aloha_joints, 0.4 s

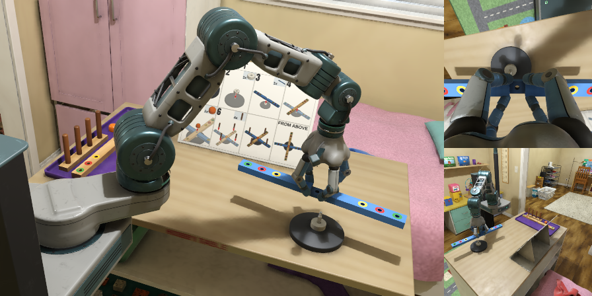R joints 45 10 28 93 -1 59 -91, 415 -462 134, 0 0 -100, 81 58 1, 44, tips 0 -26 156, 26 0 157, 0 36 157, -37 0 157. Torso joints 585. Base. Camera -529 -485 773, 82 24 -51, 32 -95 7
[0.794, 0.176, 0.492, 1.629, -0.010, 1.022, -1.584, 0.27, 0.000, -0.026, 0.156, 0.026, 0.000, 0.157, 0.000, 0.036, 0.157, -0.037, 0.000, 0.157, 0.585, 0.000, 0.000, 0.000]

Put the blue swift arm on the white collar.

[0.819, 0.174, 0.536, 1.555, -0.008, 1.047, -1.608, 0.18, 0.000, -0.010, 0.148, -0.002, 0.000, 0.141, 0.003, 0.007, 0.144, -0.009, 0.000, 0.145, 0.585, 0.000, 0.000, 0.000]
